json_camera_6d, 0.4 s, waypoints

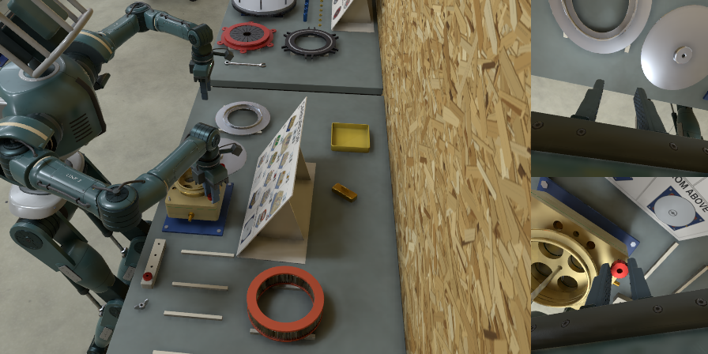R -149 50 1511, 2 73 68, 65 51 -56, 24. L -199 -287 1824, 1 73 69, -11 68 -72, 43. Base. Camera 2019, -1 -73 -68
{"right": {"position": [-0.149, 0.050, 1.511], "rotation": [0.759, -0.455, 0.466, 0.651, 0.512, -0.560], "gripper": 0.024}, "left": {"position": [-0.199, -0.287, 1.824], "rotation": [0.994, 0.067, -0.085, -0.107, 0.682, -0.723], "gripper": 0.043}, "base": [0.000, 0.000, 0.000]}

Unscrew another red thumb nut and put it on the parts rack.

{"right": {"position": [-0.154, 0.049, 1.499], "rotation": [0.822, -0.396, 0.408, 0.569, 0.559, -0.603], "gripper": 0.000}, "left": {"position": [-0.199, -0.287, 1.824], "rotation": [0.994, 0.067, -0.085, -0.107, 0.682, -0.723], "gripper": 0.043}, "base": [0.000, 0.000, 0.000]}
